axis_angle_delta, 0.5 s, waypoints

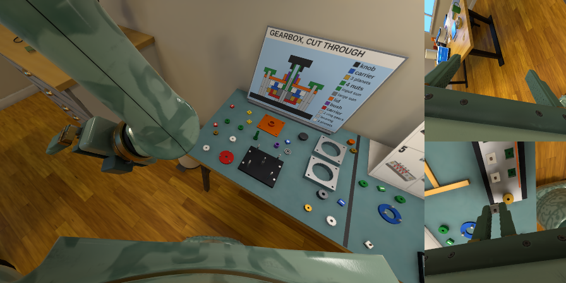R 147 -595 844, 2 1 -100, -86 52 -1, 14. L 290 242 1047, 3 85 -53, 20 -52 -83, 110. Base. Camera 157 3 1312, 56 3 -83, 5 -100 0

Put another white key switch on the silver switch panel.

right position: -6.4 -8.2 -0.7; rotation: -0.89 -0.35 0.29 0.4; gripper: 0.0
left position: 0.0 0.0 0.0
base: 0.0 0.0 0.0
